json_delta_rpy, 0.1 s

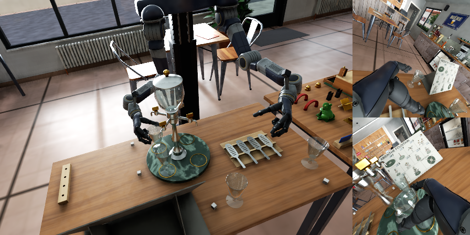R 492 -359 120, 60 71 -38, 76 -64 0, 96, tips 15 -11 124, 24 104 125, 6 104 125, -10 40 66, -22 39 59. L 734 38 224, -3 -93 -37, -100 3 0, 96, tips 15 12 123, 24 -105 125, 6 -107 125, -10 -40 66, -21 -39 60. Base. Camera 1249 -420 765, -78 18 -61, 30 95 -10

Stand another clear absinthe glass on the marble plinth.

{"right": {"position": {"x": -2.8, "y": -2.8, "z": 0.2}}}
